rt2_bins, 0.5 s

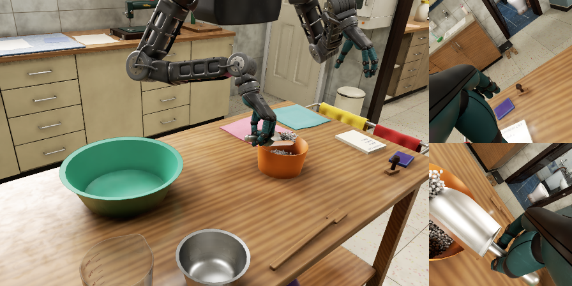R 379 -257 130, 3 -27 -96, 98 18 -2, 0, tips 17 43 124, 22 61 123, 6 33 83, -13 58 123. L 397 166 288, 0 0 -100, -100 0 0, 96, tips 15 12 123, 21 -106 124, 4 -106 125, -13 -107 122. Camera 997 -955 602, -67 58 -47, 63 77 5

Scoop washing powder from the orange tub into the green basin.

0 128 120 126 179 127 128 255 128 128 128 128 128 128 128 128 128 128 128 128 128 128 128 128 128 128 0 128 128 128 128 128 128 128 128 128 128 128 128
